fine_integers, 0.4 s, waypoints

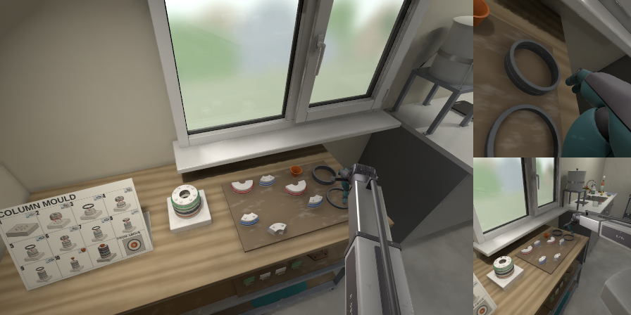R 831 42 78, -2 -8 -100, 98 17 -3, 93, tips 15 -37 105, 21 130 99, 4 131 103, -12 132 100, -32 121 80. Base. Camera 31 205 883, 68 30 -68, 40 -92 0
83092,4217,7828,19894,23769,-1146,9310,1474,-3693,10546,2130,13027,9949,394,13126,10331,-1238,13157,9990,-3213,12134,8045,0,0,0

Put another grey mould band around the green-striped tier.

83075,4254,4112,19897,23769,-1147,9310,1469,-2961,11047,2110,12057,10751,396,12292,11096,-1243,12301,10745,-2950,11688,8655,-4,12,-1
